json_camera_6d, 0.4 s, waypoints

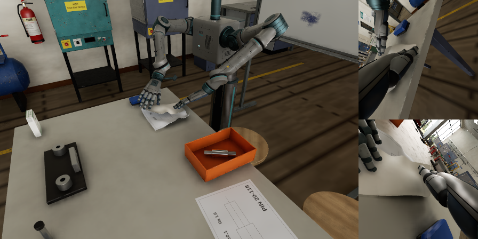R -141 -74 1128, -22 87 43, -20 40 -90, 27, tips 56 104 74, 27 141 92, 4 150 97, -18 142 92, -39 120 81. L 78 -41 1123, -3 91 42, 98 10 -15, 27, tips 55 -104 74, 27 -140 92, 4 -150 96, -18 -142 92, -39 -120 81. Camera 1492, -2 -81 -59
{"right": {"position": [-0.141, -0.074, 1.128], "rotation": [0.956, 0.279, -0.087, -0.197, 0.396, -0.897], "gripper": 0.027, "thumb": [0.056, 0.104, 0.074], "index": [0.027, 0.141, 0.092], "middle": [0.004, 0.150, 0.097], "ring": [-0.018, 0.142, 0.092], "little": [-0.039, 0.120, 0.081]}, "left": {"position": [0.078, -0.041, 1.123], "rotation": [0.178, -0.410, 0.895, 0.984, 0.101, -0.149], "gripper": 0.027, "thumb": [0.055, -0.104, 0.074], "index": [0.027, -0.140, 0.092], "middle": [0.004, -0.150, 0.096], "ring": [-0.018, -0.142, 0.092], "little": [-0.039, -0.120, 0.081]}}

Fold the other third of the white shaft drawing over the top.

{"right": {"position": [-0.138, -0.072, 1.128], "rotation": [0.952, 0.287, -0.106, -0.214, 0.378, -0.901], "gripper": 0.026, "thumb": [0.056, 0.104, 0.074], "index": [0.027, 0.141, 0.091], "middle": [0.004, 0.150, 0.097], "ring": [-0.018, 0.142, 0.091], "little": [-0.040, 0.120, 0.081]}, "left": {"position": [0.080, -0.038, 1.125], "rotation": [0.183, -0.412, 0.893, 0.983, 0.086, -0.162], "gripper": 0.024, "thumb": [0.056, -0.104, 0.075], "index": [0.028, -0.138, 0.094], "middle": [0.006, -0.145, 0.102], "ring": [-0.017, -0.142, 0.092], "little": [-0.039, -0.119, 0.082]}}
